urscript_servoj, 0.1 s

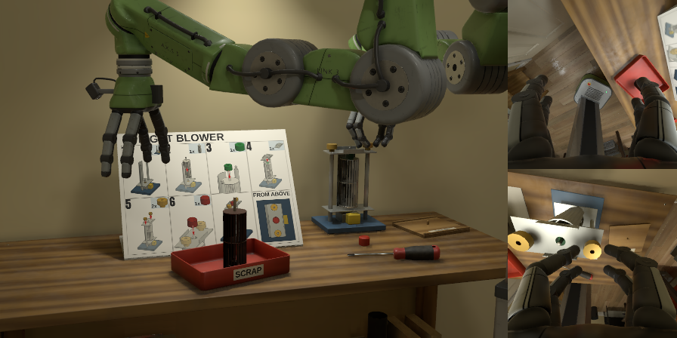R joints 30 26 61 14 124 141 -152, 524 -462 1079, -14 6 -99, -39 -92 0, 35, tips 19 -25 146, 18 25 147, -18 25 147, -18 -25 146. L joints 11 -8 90 32 117 152 -138, 516 280 1116, 0 0 -100, 45 -89 0, 126, tips 18 74 147, 18 -74 147, -18 -74 147, -18 74 147. Torso joints 844. Base. Camera -372 916 1298, 68 -71 -18, -72 -69 0
servoj([0.5291, 0.4617, 1.0602, 0.2398, 2.1672, 2.4576, -2.6575]) # right
rq_move(185) # right
set_thumb([0.019, -0.025, 0.146]) # right
set_index([0.018, 0.025, 0.147]) # right
set_middle([-0.018, 0.025, 0.147]) # right
set_ring([-0.018, -0.025, 0.146]) # right
servoj([0.1900, -0.1410, 1.5719, 0.5646, 2.0371, 2.6519, -2.4043]) # left
rq_move(0) # left
set_thumb([0.018, 0.074, 0.147]) # left
set_index([0.018, -0.074, 0.147]) # left
set_middle([-0.018, -0.074, 0.147]) # left
set_ring([-0.018, 0.074, 0.147]) # left
set_torso([0.844])
set_base([0.000, 0.000, 0.0000])

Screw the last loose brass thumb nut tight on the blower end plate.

servoj([0.5287, 0.4671, 1.0543, 0.2388, 2.1689, 2.4558, -2.6525]) # right
rq_move(184) # right
set_index([0.018, 0.025, 0.146]) # right
servoj([0.1899, -0.1398, 1.5702, 0.5647, 2.0378, 2.6512, -2.4036]) # left
set_base([0.000, 0.000, 0.0001])
